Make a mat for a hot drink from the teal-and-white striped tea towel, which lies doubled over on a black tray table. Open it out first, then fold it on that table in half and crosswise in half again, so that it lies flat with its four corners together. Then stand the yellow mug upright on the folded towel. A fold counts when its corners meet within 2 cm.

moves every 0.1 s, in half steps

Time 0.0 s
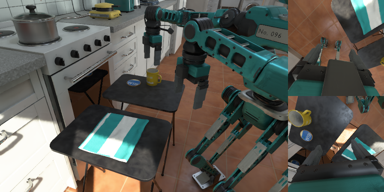C533 R511589461500600500543500410094e557547517 L536587372500600500457500590094e579546313

hold
R500506500 L500506500
R500520500e500518500 L500520500e500518500
R500534500e500536500 L500536500e500536500
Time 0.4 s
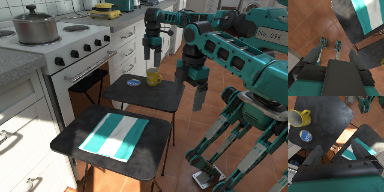C533 R511592461500600500543500410094e557549517 L536590372500600500457500590094e579548313

R500542500e500542500 L500542500e500542500
R500538500e500540500 L500536500e500538500
R500526500e499532499 L500526500e500528500
Re500516500 Le499514501
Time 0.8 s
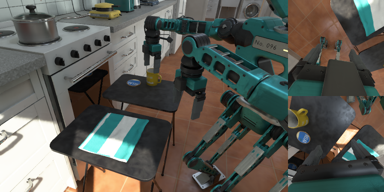C533 R511599461500600500543500410094e557557517 L536597372500600500457500590094e579556313

L500500500
hold
hold
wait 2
L500504503503498500500
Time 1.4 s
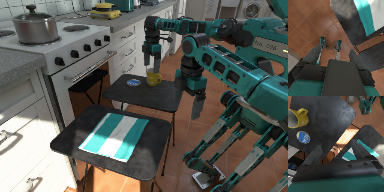C533 R511599461500600500543500410094e557558517 L536597372500600500457500590094e579557314

L501508507506496500500
L501512516508492500500e503498494
L503518523513488499500e504500493
L503522528517484497500e506506492
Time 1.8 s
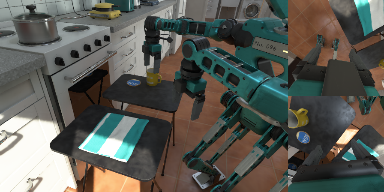C533 R511599461500600500543500410094e557558517 L536599375500600507452494588094e579557313

L504528535523480497500e507510490
L507530541527474496500e510516487
L510530547531470492500e511516486
L510532552534466489500e511516486
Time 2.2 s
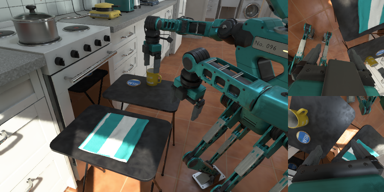C533 R511599461500600500543500410094e557558517 L538606384501596527436480574094e581560310

L511528557537460486500e511522489
L513524555538456482500e514522486
L513522555541452476500e516522484
L510520555545448472500e517522483
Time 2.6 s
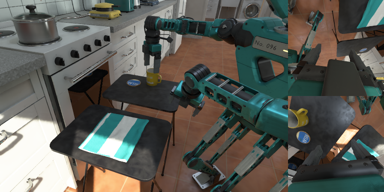C533 R511599461500600500543500410094e557558517 L540612397500584554412474541094e584565308

L505514551547444468500e518520482
L504508544547442462500e520524483
L498506535547440459500e521522482
L493504527548438458500e523524483
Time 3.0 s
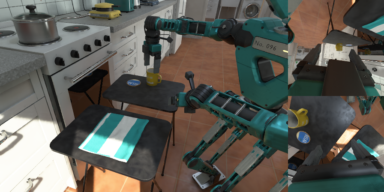C533 R511599461500600500543500410094e557558517 L541614406490561578400496491094e588569304

L487504516550438453500e526528483
L483506503550438451500e526524483
L479510490548436449500
L477514477547436451500
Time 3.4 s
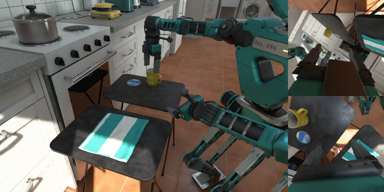C533 R511599461500600500543500410094e557558517 L537616407467537587422542453094e593574300

L477520466547438453500
L478524455544440456500e527524487
L482528448543442458500e524518487
L485534442540444461500e520514489
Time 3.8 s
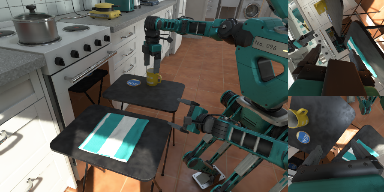C533 R511599461500600500543500410094e557558517 L533621398439525575469580448094e599578297

L490536439537448466500e520514492
L496536436533452470500e520512492
L500536438530454473500e517510492
L504534442526458477500e516510493
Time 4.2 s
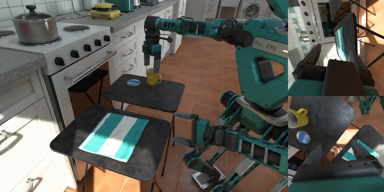C533 R511599461500600500543500410094e557558517 L532629384420525554507594467094e603581295

L507530448521464482500e514508494
L509528452517468486500e513506496
L509524460514474489500e508506497
L509516472511480492500e506504497
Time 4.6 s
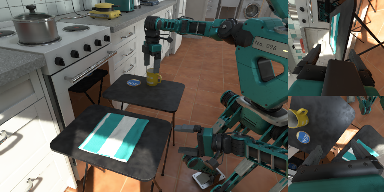C533 R511599461500600500543500410094e557558517 L534635373412528537524596485094e606583294

L506510480507488496500e504502499
L503506489503494497500
hold
hold
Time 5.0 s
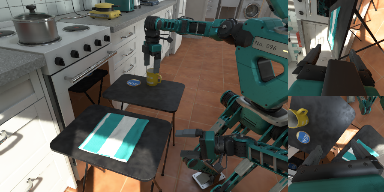C533 R511599461500600500543500410094e557558517 L535637370410530532528596490094e607583294

L492512503499500501468
L482526507
L475540511
L467550513
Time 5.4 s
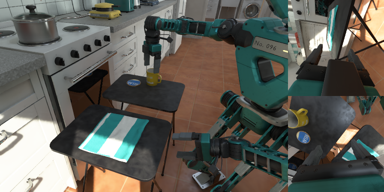C533 R511599461500600500543500410094e557558517 L531642372410529532527596490080e605587297

L463552514e477530540
L462546515e476524541
L462530515e479518535
L460516514e479510530
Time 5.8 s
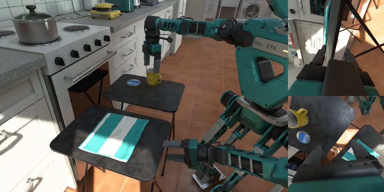C533 R511599461500600500543500410094e557558517 L522652375410529532527596490062e600592305

L460508514e477506528
L462504513e479504527
L469504511e484502521
L479502507e489502517
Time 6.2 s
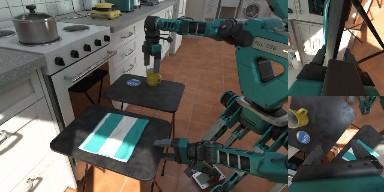C533 R511599461500600500543500410094e557558517 L514653378410529532527596490062e596593311

L489500503
hold
hold
hold
L501500499500500500460
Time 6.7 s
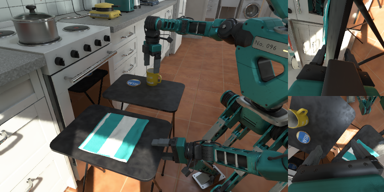C533 R511599461500600500543500410094e557558517 L513653378410529532527596490062e595593312

L500500500500500500460
L500500500500500500460
L500500500500500500460
L500500500500500500460
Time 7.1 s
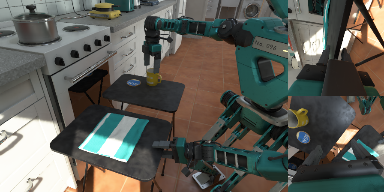C533 R511599461500600500543500410094e557558517 L513653378410529532527596490036e595593312

L500500500500500500460
L503506500
hold
hold
